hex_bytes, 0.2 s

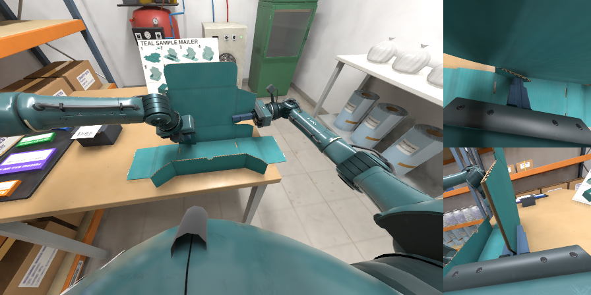R 50 322 467, -99 9 -14, -14 0 99, 2. L -129 371 413, 13 85 51, 98 -17 4, 0. Base. Camera 433, 0 72 69, 100 0 0

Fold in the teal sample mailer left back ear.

800800800800800800FF17F274A6396F47E27A9FEE800800800
